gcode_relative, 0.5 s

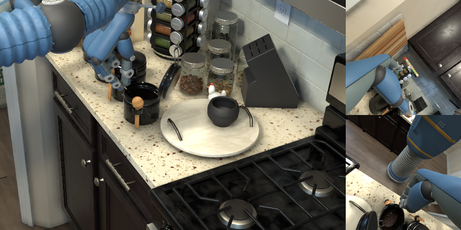R 745 14 1061, 33 5 -94, -94 1 -33, 0, tips 26 63 198, 30 85 200, 11 72 101, -19 69 90. L 702 307 1175, 74 -68 -2, -67 -73 -9, 154, tips 26 17 196, 37 -167 199, 7 -168 200, -22 -169 194. Camera 128 -1282 1891, 44 71 -55, 87 -50 5

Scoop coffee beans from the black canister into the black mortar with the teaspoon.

T1 G91 G1 X6.5 Y1.3 Z-18.5 A1.3 B-6.9 C0.0 S0.1
T2 G91 G1 X-0.3 Y-0.2 Z0.3
